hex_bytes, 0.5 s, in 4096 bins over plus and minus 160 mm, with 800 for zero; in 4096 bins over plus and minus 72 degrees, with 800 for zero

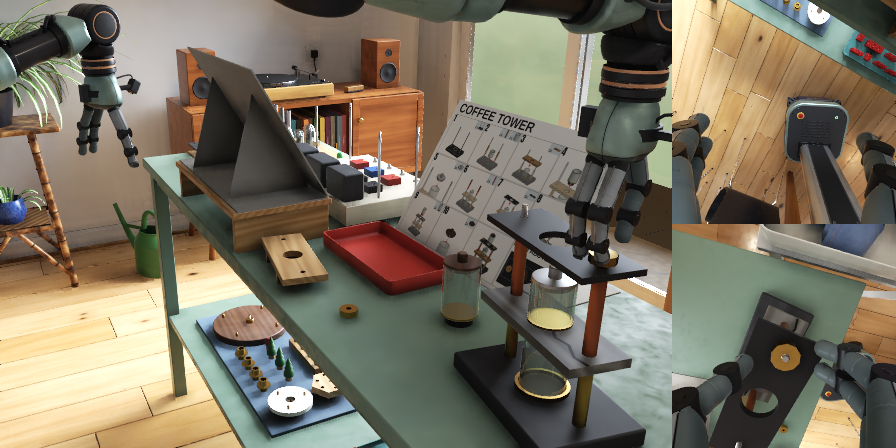R 283 268 661, -1 100 0, -72 -1 -69, 55, tips 0 -37 146, 12 35 146, -12 35 146. L -429 332 1255, 0 100 0, 77 0 -63, 126, tips 0 75 145, 12 -74 147, -12 -74 147. Base. Camera 525, 0 36 93, 100 0 0

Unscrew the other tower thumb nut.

7F181E87A80A8098719EC8008147FE8007F57FF8007F77F7800800800800800800000800800800800800800800800800800800800
